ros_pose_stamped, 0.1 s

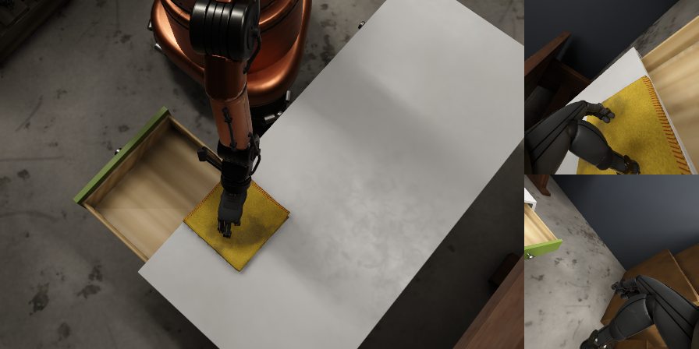R 427 -168 710, -1 0 -100, 100 0 -1, 81, tips 13 -10 103, 18 89 104, 3 90 105, -11 90 102. L 485 435 464, 1 1 -100, -87 -49 -1, 70, tips 11 4 104, 20 -78 105, 5 -80 105, -8 -34 54. Camera 595 685 1678, -18 -20 -96, -66 75 -3
right_pose: {position: {x: 0.4274, y: -0.1684, z: 0.7096}, orientation: {x: -0.707, y: -0.707, z: 0.000, w: 0.003}}
right_gripper: {position: 0.0806}
right_thumb: {thumb_x: 0.0126, thumb_y: -0.0103, thumb_z: 0.1033}
right_index: {index_x: 0.0177, index_y: 0.0890, index_z: 0.1043}
right_middle: {middle_x: 0.0033, middle_y: 0.0896, middle_z: 0.1053}
right_ring: {ring_x: -0.0105, ring_y: 0.0899, ring_z: 0.1022}
left_pose: {position: {x: 0.4848, y: 0.4348, z: 0.4636}, orientation: {x: -0.862, y: 0.506, z: 0.000, w: 0.008}}
left_gripper: {position: 0.0699}
left_thumb: {thumb_x: 0.0112, thumb_y: 0.0038, thumb_z: 0.1043}
left_index: {index_x: 0.0196, index_y: -0.0779, index_z: 0.1052}
left_middle: {middle_x: 0.0055, middle_y: -0.0796, middle_z: 0.1051}
left_ring: {ring_x: -0.0084, ring_y: -0.0341, ring_z: 0.0545}

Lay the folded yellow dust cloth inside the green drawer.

right_pose: {position: {x: 0.4276, y: -0.1681, z: 0.7093}, orientation: {x: -0.707, y: -0.707, z: 0.001, w: 0.004}}
left_pose: {position: {x: 0.5284, y: 0.4321, z: 0.4622}, orientation: {x: -0.865, y: 0.503, z: -0.005, w: 0.008}}
left_gripper: {position: 0.0684}
left_thumb: {thumb_x: 0.0123, thumb_y: 0.0016, thumb_z: 0.1048}
left_index: {index_x: 0.0196, index_y: -0.0776, index_z: 0.1052}
left_middle: {middle_x: 0.0057, middle_y: -0.0806, middle_z: 0.1052}
left_ring: {ring_x: -0.0084, ring_y: -0.0340, ring_z: 0.0546}
